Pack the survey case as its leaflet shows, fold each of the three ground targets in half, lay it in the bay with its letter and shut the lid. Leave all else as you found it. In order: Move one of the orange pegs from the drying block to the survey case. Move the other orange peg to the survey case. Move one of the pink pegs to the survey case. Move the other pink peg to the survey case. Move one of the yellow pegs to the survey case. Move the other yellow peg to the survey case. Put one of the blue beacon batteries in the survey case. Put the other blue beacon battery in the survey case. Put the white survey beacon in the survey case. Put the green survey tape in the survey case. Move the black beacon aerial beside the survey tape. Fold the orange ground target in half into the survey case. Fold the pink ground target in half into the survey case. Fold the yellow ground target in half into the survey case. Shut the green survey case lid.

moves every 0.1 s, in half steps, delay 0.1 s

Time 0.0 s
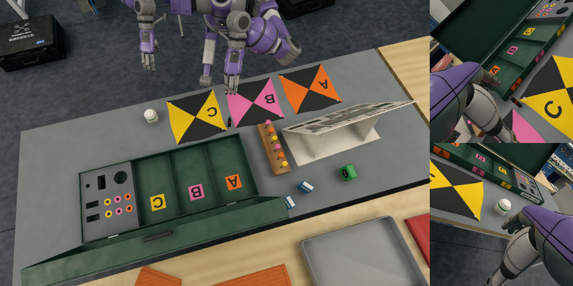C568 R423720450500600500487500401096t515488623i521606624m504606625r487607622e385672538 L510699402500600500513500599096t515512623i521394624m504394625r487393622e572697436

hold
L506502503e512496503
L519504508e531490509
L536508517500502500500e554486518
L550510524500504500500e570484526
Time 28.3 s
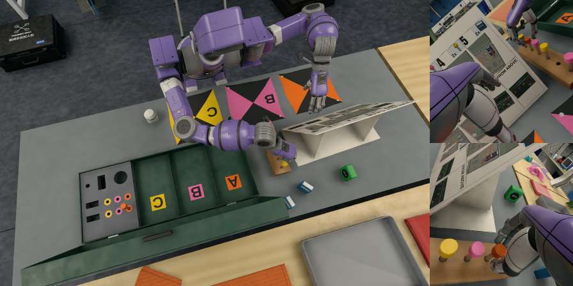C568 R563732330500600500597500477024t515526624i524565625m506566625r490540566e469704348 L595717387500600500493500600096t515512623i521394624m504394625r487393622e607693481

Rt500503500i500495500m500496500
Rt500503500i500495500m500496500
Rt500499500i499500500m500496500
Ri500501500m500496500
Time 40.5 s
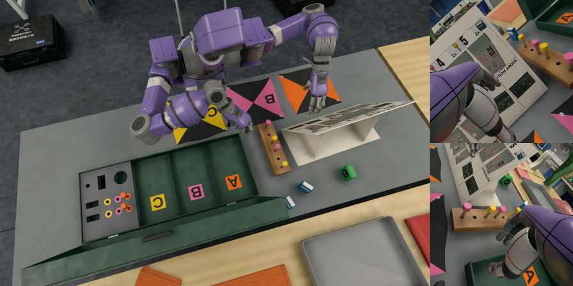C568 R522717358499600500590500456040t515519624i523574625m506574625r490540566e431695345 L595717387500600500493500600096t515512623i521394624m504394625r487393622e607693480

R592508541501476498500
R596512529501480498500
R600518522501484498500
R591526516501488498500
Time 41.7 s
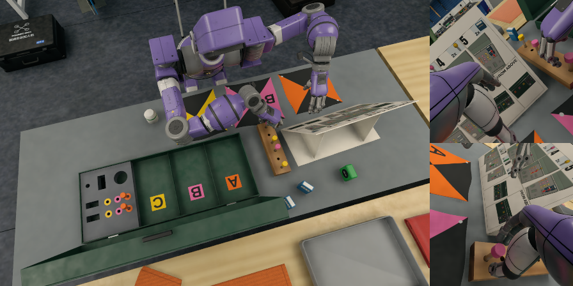C568 R553732368500600500597500477040t515519624i523574625m506574625r490540566e461701346 L595717387500600500493500600096t515512623i521394624m504394625r487393622e607693481

E498500
R500500500 E482500
E455500
E431500
E425500
E444500
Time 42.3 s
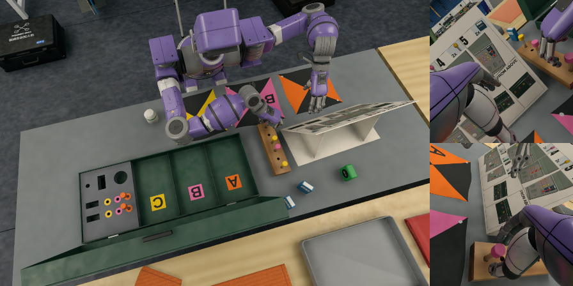C568 R553732368500600500597500477040t515519624i523574625m506574625r490540566e461701346 L595717387500600500493500600096t515512623i521394624m504394625r487393622e607693481

hold
hold
hold
hold
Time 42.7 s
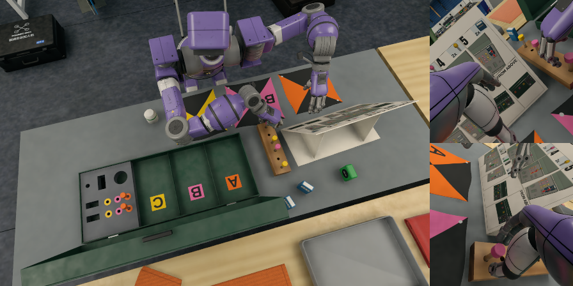C568 R553732368500600500597500477040t515519624i523574625m506574625r490540566e461701346 L595717387500600500493500600096t515512623i521394624m504394625r487393622e607693481

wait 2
R500500502t500502500m500498500
R502500506t500505500i500496500m500495500
hold
R500500502t500504500m500495500
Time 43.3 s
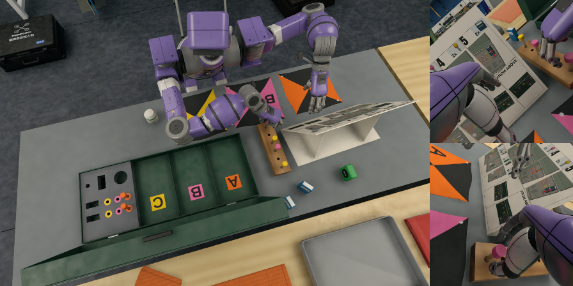C568 R553732369500600500597500477032t515523624i523571625m506570625r490540566e462701346 L595717387500600500493500600096t515512623i521394624m504394625r487393622e607693481

Rt500503500i500496500m500495500
Rt500503500m500495500
Rt500503500i500497500m500495500
Rt500504500i500497500m500495500
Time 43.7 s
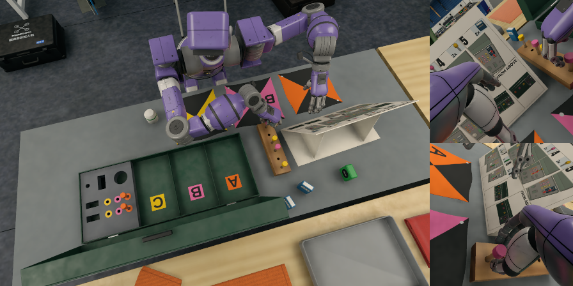C568 R553732369500600500597500477024t515526624i523567625m506564625r490540566e462701346 L595717387500600500493500600096t515512623i521394624m504394625r487393622e607693481

Rt500504500i500497500m500495500
Rt500504500i500497500m500495500
Rt500499500i500496500m500500499
Rm500500499
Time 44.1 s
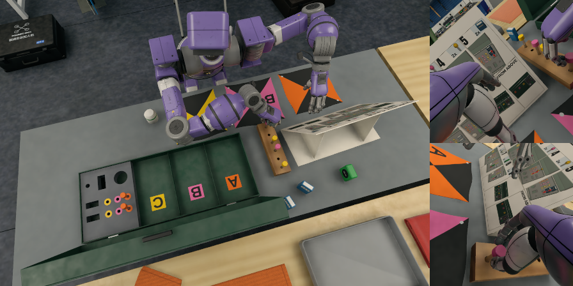C568 R553732369500600500597500477018t515528625i523563625m506561626r490540566e462701346 L595717387500600500493500600096t515512623i521394624m504394625r487393622e607693481

Ri500496501
Ri500496500
Ri500495500m500501500
Rt500501500i500497500
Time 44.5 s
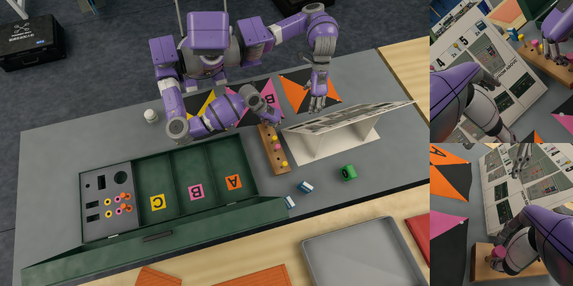C568 R553732369500600500597500477018t515527624i523559626m506561625r490540566e462701346 L595717387500600500493500600096t515512623i521394624m504394625r487393622e607693481

R500498500t500507499i500498499m500498500
R500488500t501509498i500498498m500497499r500500497
R500472500i499496498m500497499
R500454500t501507499i499495499m500497499r500500497
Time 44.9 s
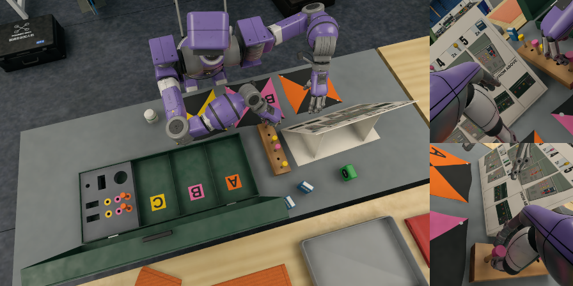C568 R553730369500600500597500477015t515530624i524560625m506560625r490540563e462700346 L595717387500600500493500600096t515512623i521394624m504394625r487393622e607693481

R498440498t501508498i499494499m500496499r500500497
R480430491500504500500t501510498i499493498
R457432480500510500500r500500497
R433448468500516500500r500501497
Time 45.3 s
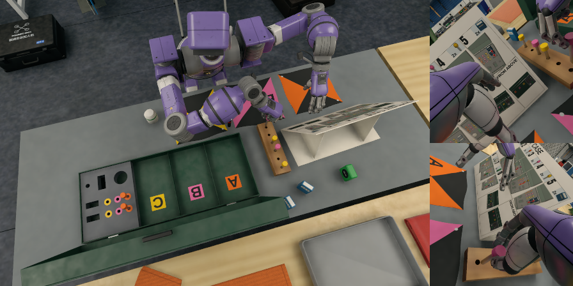C568 R550718368500600500597500475014t515530624i524559626m506559625r490540561e462695346 L595717387500600500493500600096t515512623i521394624m504394625r487393622e607693481

R419464461500520500500e422478491
R412472459500522500500t501511497m500496498r500501498
R410474457500522502500t502513496i498492497m500495497r500501498
R414478451500524502500t502514496m500494497
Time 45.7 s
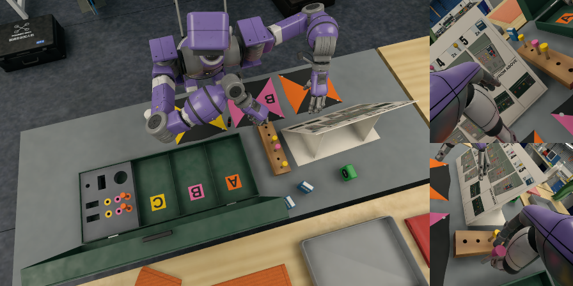C568 R531709358500600499591499460014t515530624i524559626m506559625r490542557e443690344 L595717387500600500493500600096t515512623i521394624m504394625r487393622e607693481

R416486445502526502500r500501499
R416492443500528500500t502512497i499493498m499496499
R414498445500530502500t501510497i499494498m499497499
R416498447500530502500t501511497i499493498m500496499
